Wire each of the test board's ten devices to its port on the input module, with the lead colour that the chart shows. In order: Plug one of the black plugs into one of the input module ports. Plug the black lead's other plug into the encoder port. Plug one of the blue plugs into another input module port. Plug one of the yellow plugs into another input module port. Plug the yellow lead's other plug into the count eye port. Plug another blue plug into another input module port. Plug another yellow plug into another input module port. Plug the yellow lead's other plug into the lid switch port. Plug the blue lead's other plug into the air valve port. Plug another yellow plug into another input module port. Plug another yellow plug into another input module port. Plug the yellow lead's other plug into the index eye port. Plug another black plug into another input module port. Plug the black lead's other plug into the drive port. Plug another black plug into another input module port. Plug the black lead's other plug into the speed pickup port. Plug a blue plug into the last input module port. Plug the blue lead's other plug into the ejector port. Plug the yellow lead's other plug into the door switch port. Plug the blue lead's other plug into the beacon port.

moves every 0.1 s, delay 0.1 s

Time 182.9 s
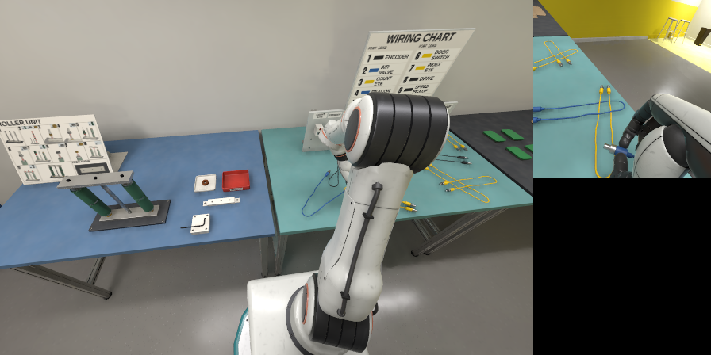C549 R597664388516592535573513433001t524549655i526580657m510563592r486560582l469558575e543540302 E492549

R519497506502483502500
R519500513502484502500
R518504521502484503500
R517506526501484504500
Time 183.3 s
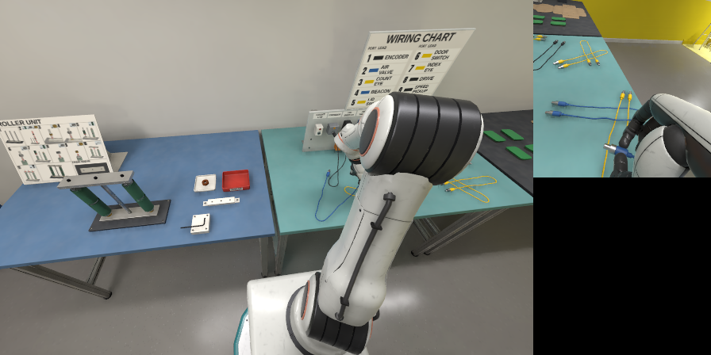C549 R604664393503592540587517455001t524549655i526580657m510563592r486560582l469558575e546540300 E492549

R517506528501484504500
R516505528502484504500
R516506528502484504500
R516506529502484504500
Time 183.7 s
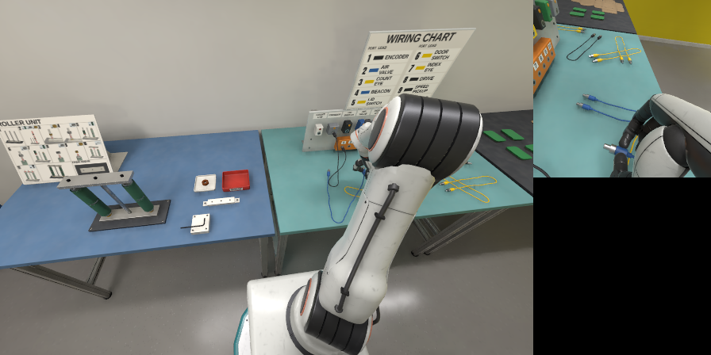C549 R610667405486591539595524478001t524549655i526580657m510563592r486560582l469558575e553544306 E492549

R517506529502484504500
R516506529502484504500
R512509533502486503500
R507512535502490502500
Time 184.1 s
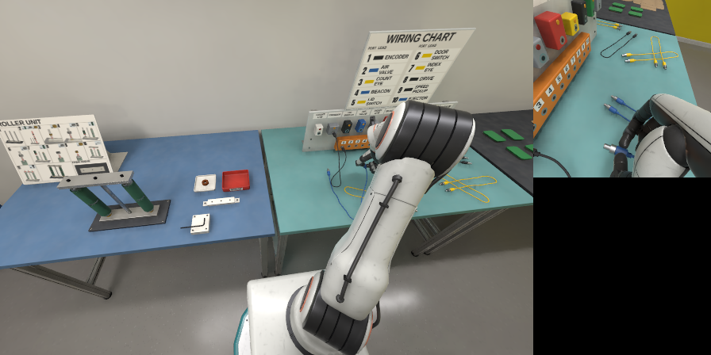C549 R616671419471589534595530502000t524549655i526580657m510563592r486560582l469558575e561552315 E492549

R500514535502495501500
R495515535
R491515537
R491513537
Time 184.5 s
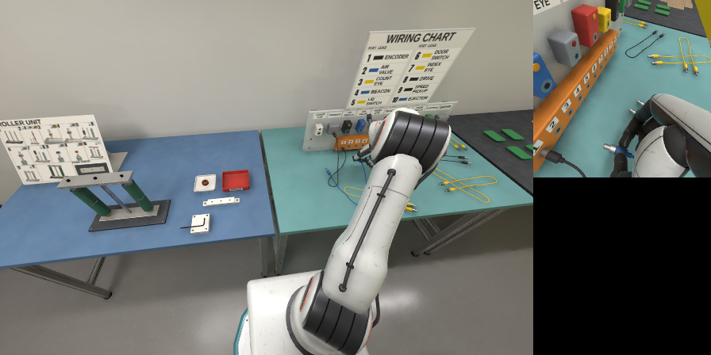C549 R616676432467589533594532509000t524549655i526580657m510563592r486560582l469558575e564560323 E492549

R493507529
R496501520t502504499l501500499
R498498510
hold
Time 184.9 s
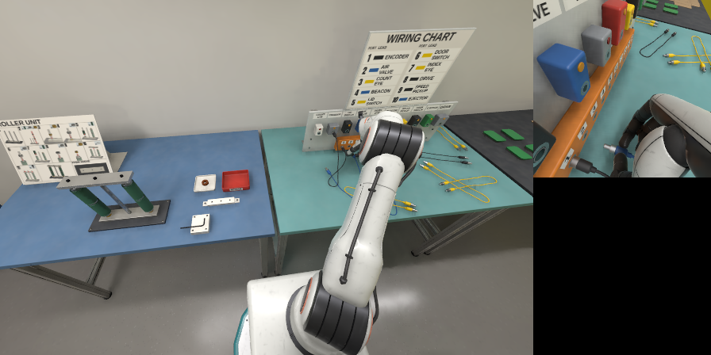C549 R613680445467589533595531509001t525549655i526580657m510563592r486560582l469558574e564569331 E492549

Ri501497498
Rt500503499i500498499m500500501r499500501l500500502
Rm500500503r499499502l500499503
Rr500499503
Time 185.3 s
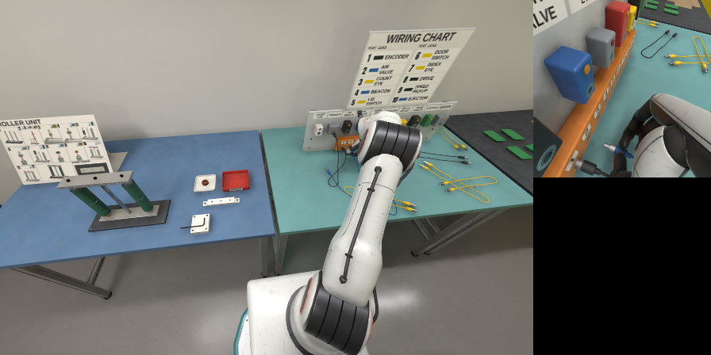C549 R613680446468588534595531509001t525549655i526580657m510563593r486560583l469558575e564569331 E492549

Rm499500503l501499502
hold
hold
hold
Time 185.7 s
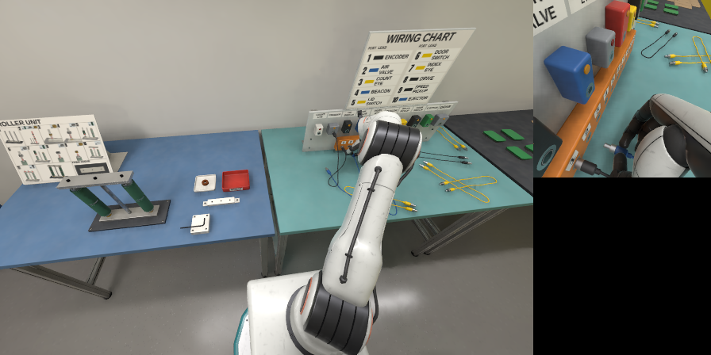C549 R613680446468588534595531509001t525549655i526580657m509563596r486559585l470557577e564569331 E492549

hold
hold
hold
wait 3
R500498500500499500500
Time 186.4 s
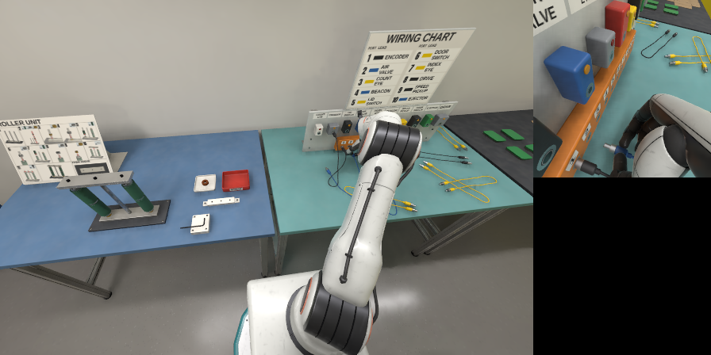C549 R613680446468588534595531509001t525549655i526580657m509563596r486559585l470557577e564569331 E492549

R501495501500498500500
R501494502500498500500
R501495503500498500500
R500497504
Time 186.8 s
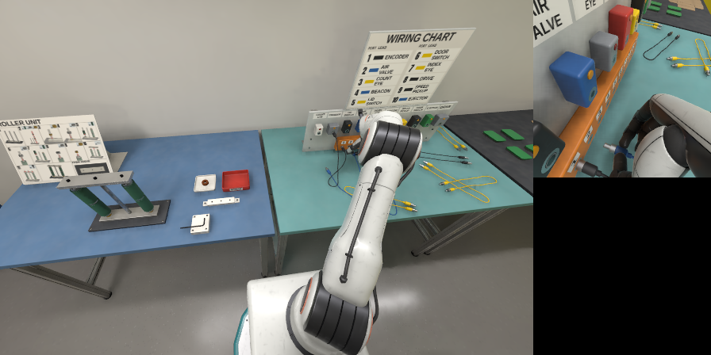C549 R614679447467589532594531512001t525549655i526580657m509563596r486559585l470557577e565570332 E492549

R500498504
R499499504500500500500
R499499504
R498498504
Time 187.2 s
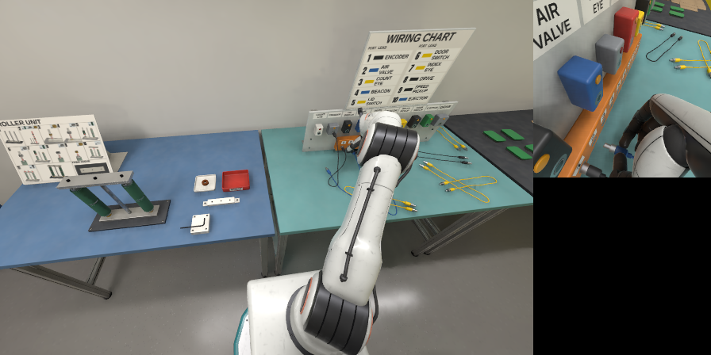C549 R614679449466589532594532512001t525549655i526580657m509563596r486559585l470557577e565572333 E492549

R499498504
R499499504
R499499504
R499498504
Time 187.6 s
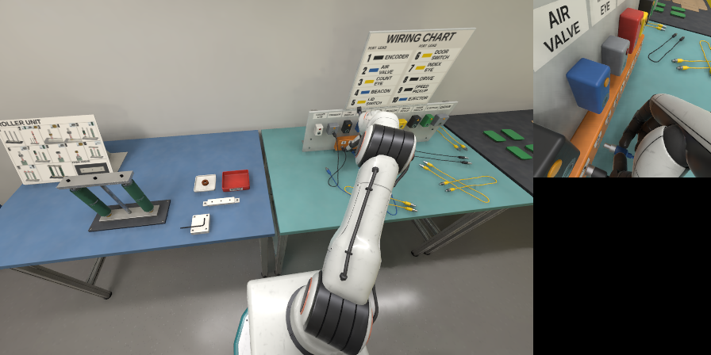C549 R613679452466589532594531512001t525549655i526580657m509563596r486559585l470557577e565573334 E492549

R499498502
R499498502
hold
R500499501
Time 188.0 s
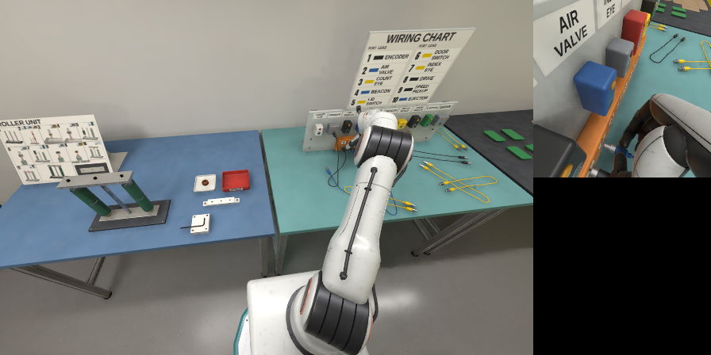C549 R613678453466589532594531512001t525549655i526580657m509563596r486559585l470557577e565575335 E492549

R500499501
R499499501
R499499501
R499498502
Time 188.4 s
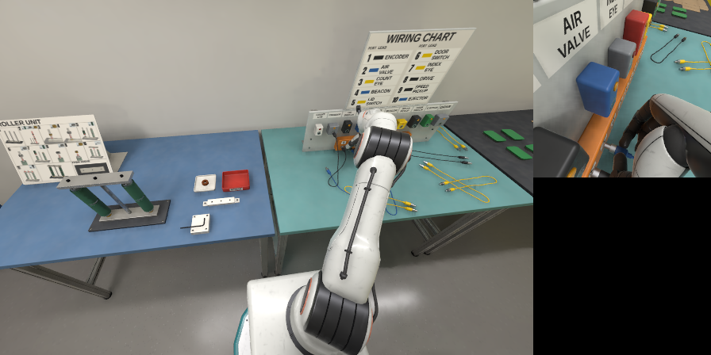C549 R613678454466589532594531512001t525549655i526580657m509563596r486559585l470557577e565576335 E492549

R499498499
hold
Ri500496498m500500501r500500501
hold
